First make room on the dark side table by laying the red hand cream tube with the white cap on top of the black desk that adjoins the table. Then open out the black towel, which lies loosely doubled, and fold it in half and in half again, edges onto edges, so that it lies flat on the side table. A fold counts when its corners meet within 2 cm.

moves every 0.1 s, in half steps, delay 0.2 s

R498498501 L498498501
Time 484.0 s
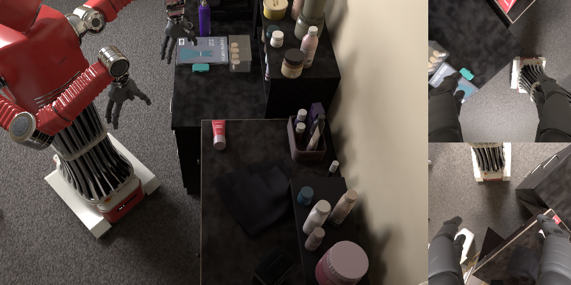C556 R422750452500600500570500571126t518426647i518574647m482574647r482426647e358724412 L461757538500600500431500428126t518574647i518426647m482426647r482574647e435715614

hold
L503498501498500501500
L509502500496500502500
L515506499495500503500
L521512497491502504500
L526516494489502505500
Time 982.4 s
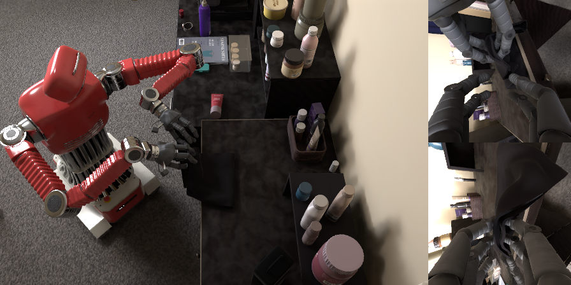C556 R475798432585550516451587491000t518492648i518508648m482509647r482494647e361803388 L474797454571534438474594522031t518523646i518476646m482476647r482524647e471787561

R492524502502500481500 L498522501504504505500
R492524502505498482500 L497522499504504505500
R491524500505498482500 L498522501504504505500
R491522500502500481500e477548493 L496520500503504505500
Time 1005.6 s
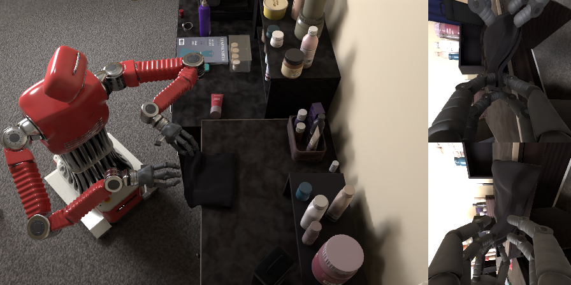C556 R460812422597516518484599498028t518477647i518522647m482522647r482478647e334834380 L475812450575536444467593515001t519507647i518489648m482495647r482504647e473795553

R491518462t500495500i500505500m500505500r500495500 L499502507508502498500
R493516466499502498500t500499500i500502500m500502500r500498500 L499500507506502499500
R502518471500504496500t500496500i500505500m500505500r500495500 L497498504504502498500
R510520473t500498500i500502500m500502500r500498500
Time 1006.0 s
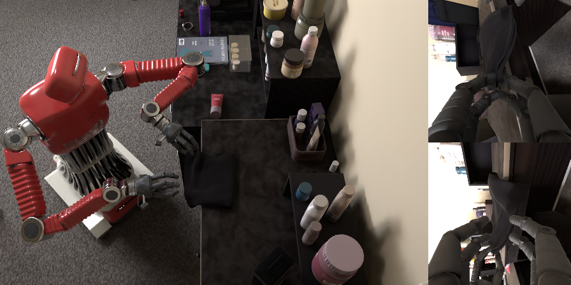C556 R458817413598514516486599498036t518473647i518526647m482526647r482474647e328835378 L475813452574538445469592522001t519507647i518489648m482495647r482504647e473795554

R510518475501502497500t500495500i500505500m500505500r500495500
R508516474501504497500t500498500i500502500m500502500r500498500
R510518473500504496500t500496500i500505500m500505500r500496500
R508512479t500494500i500507500m500507500r500493500
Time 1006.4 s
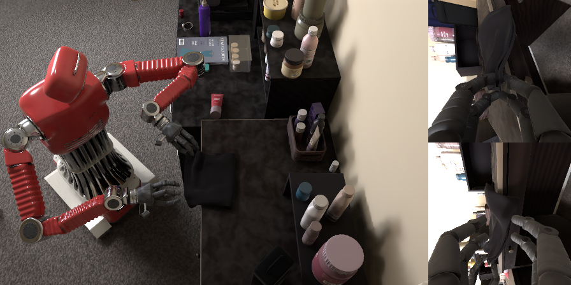C556 R460821407598512514488599499044t518470647i518530647m482530647r482470647e326837378 L475813452574538445469592523001t519507647i518489648m482495647r482504647e473794554

R504506489t500490500i500510500m500510500r500490500
Rt500489500i500511500m500511500r500488500
Rt500489500i500512500m500512500r500488500
Rt500489500i500512500m500512500r500488500
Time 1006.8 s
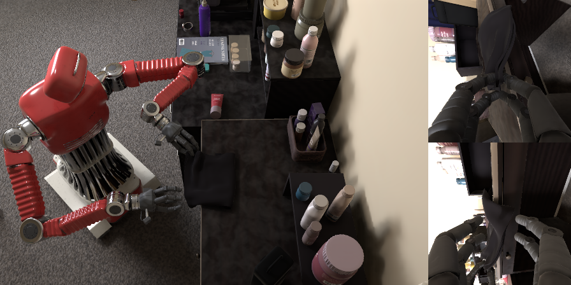C556 R462824403599510513490600499060t518462647i518538647m482538647r482462647e326838379 L475813452574538445469592523001t519507647i518489648m482495647r482504647e473794554

Rt500489500i500512500m500512500r500489500
hold
hold
hold
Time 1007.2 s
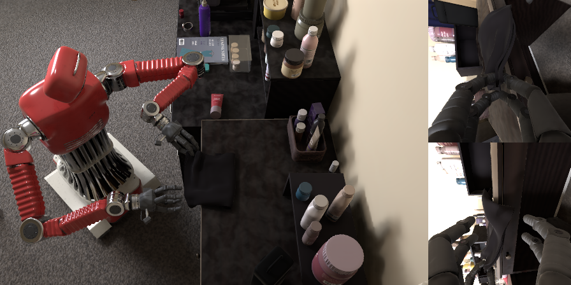C556 R462824403599510513490599499087t518448647i518552647m482551647r482449647e326839379 L475813452574538445469592523001t519507647i518489648m482495647r482504647e473794554

R514496493
R528498484
R533498482e525478497
R532498483 Le500492500
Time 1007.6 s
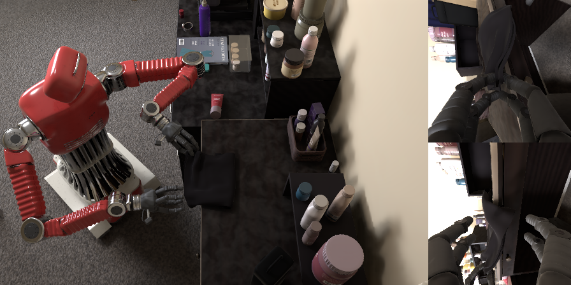C556 R464824402599510513490599499092t518446647i518554647m482554647r482446647e327838379 L475813452574538445469592523001t519507647i518489648m482495647r482504647e473795554

R534496488
R535494494e532482507
R536492496
R532492498t500501500i500499500m500499500
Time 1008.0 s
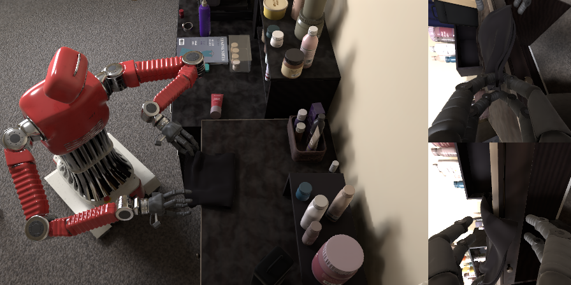C556 R472825399599510513490599499092t518446647i518554647m482554647r482446647e333834378 L475813452574538445469592523001t519507647i518489648m482495647r482504647e473793554

R519488498500502500500e519484502
R504482500t500502500
R498478501t500504500i500498500m500498500r500502500
R499480498t500508500i500491500m500491500r500509500
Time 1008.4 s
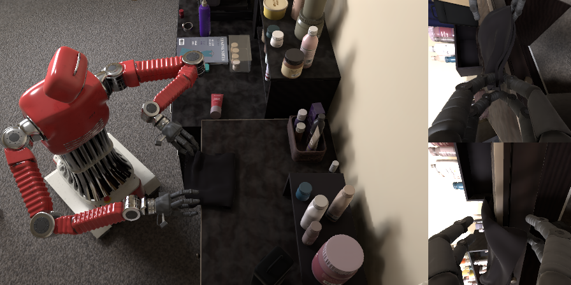C556 R477823398599510512490599499091t518447647i518554647m482554647r482446647e339829380 L475813452574538445469592523001t519507647i518489648m482495647r482504647e473793554

R497482499t500501500i500498500m500498500r500501500
R494484501499500503500t500502500i500496500m500496500r500503500
R494484501i500498500m500498500r500502500
R496484500499500503500i500496500m500496500
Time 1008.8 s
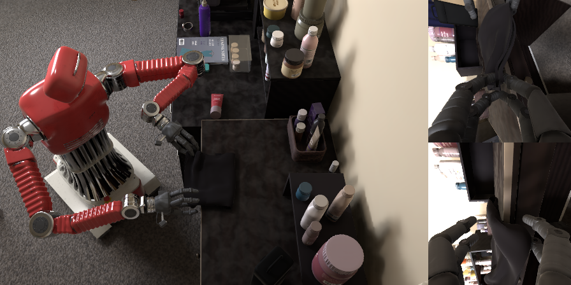C556 R477820398599510512490599499081t518452647i518549647m482549647r482451647e339827379 L475813452574538445469592523001t519507647i518489648m482495647r482504647e473793554

R494486501499500503500t500502500i500496500m500496500r500504500
R492486502500500504500t500503500i500495500m500495500r500504500
R491486500500500504500t500503500i500495500m500495500
R488486499500500504500t500504500i500495500m500495500r500505500
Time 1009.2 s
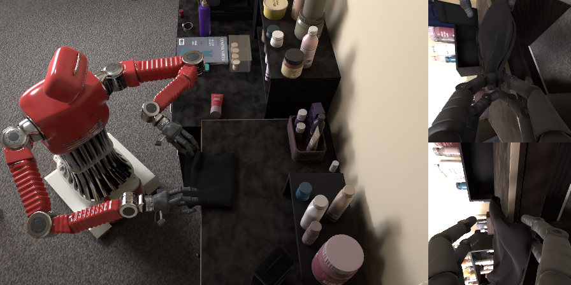C556 R476817398598513512487599498076t518453647i518546647m482546647r482454647e338825378 L475813452574538445469592523001t519507647i518489648m482495647r482504647e473793554

R488488499500500504500t500507500i500495500m500495500
R491490500500500504500t500509500i500495500m500495500r500505500
R491490500500500504500t500506500i500495500m500495500r500505500
R491490500497500504500t500505500i500495500m500495500r500505500
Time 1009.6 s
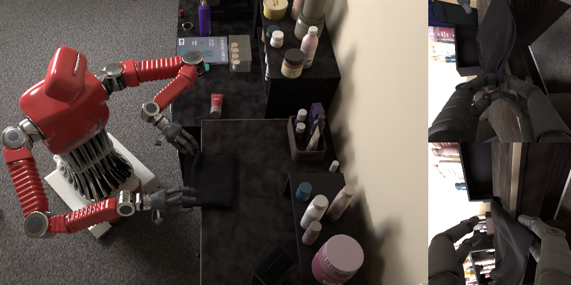C556 R474815397598516512484599499065t518459647i518540647m482540647r482458647e337822376 L475813452574538445469592523001t519507647i518489648m482495647r482504647e473793555

R494492501t500504500i500495500m500495500r500505500
Rr500505500
Rt500504499i500494499m500494499r500507499
Rt500501500i500499500m500499500r500502500
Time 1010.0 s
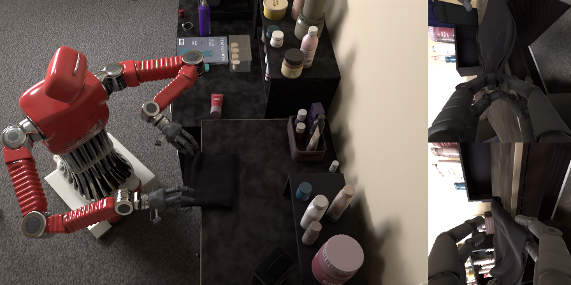C556 R473814397598519512482598497053t518466647i518535647m482535647r482464647e336820375 L475813452574538445469592523001t519507647i518489648m482495647r482504647e473793555

Rr500501500
Rr500499500
Ri500501500
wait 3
Ri500499500m500499500r500501500
R495498498501500502500t500502499i500496499m500496499r500504499
R490500494t500506499i500491498m500491498r500509498
R488502493499500503500t500503500i500497500m500497500r500503500
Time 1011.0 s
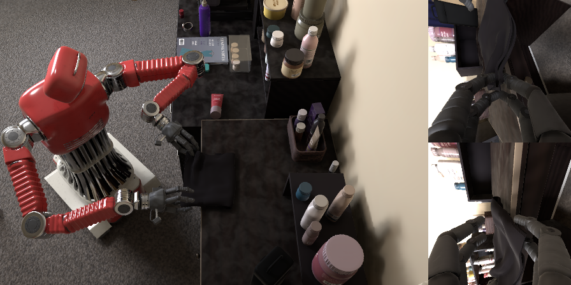C556 R473814397598519512482598497050t518467647i518533647m482533647r482467647e336820375 L475813452574538445469592523001t519507647i518489648m482495647r482504647e473793555

R488504493500500504500t500504499i500495499m500494499r500505499
R488502493t500500501i500501501m500501501r500499501
R488500493499500503500t500502500i500497500m500497500r500503500
R493498494t500506499i500491498m500491498r500509498
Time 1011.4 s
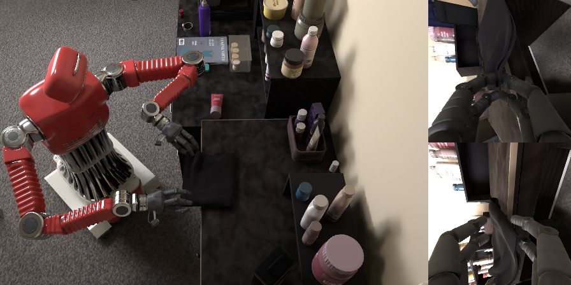C556 R471815395597521512479598498040t518471646i518528646m482528646r482472646e334819374 L475813452574538445469592523001t519507647i518489648m482495647r482504647e473793555

Rt500501500i500499500m500499500r500501500
R498496501t500499501i500503501m500503501r500497501
hold
hold
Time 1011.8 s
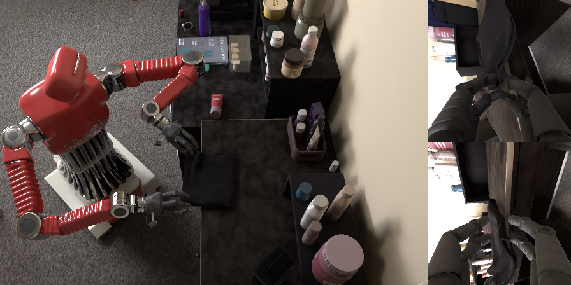C556 R469816394597522511478598498030t518476645i518522645m482522645r482478645e333819373 L475813452574538445469592523001t519507647i518489648m482495647r482504647e473793555

hold
hold
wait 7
R500494504486496498500t500501500i500499500m500499500r500501500
R499494507471494496500t500502500i500498500m500498500r500502500
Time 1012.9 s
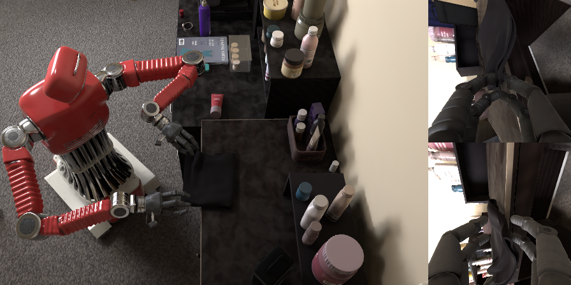C556 R469816394597522511478598498039t518472647i518527647m482528647r482472647e333819373 L475813452574538445469592523001t519507647i518489648m482495647r482504647e473793555

R497494508469492495500t500504499i500495499m500495499r500504499
R495496509469492495500t500507498i500490498m500490498r500510498e495480494
R497492508468494493500t500502500i500498500m500498500r500502500
R497494508469494495500t500504499i500495499m500495499r500505499
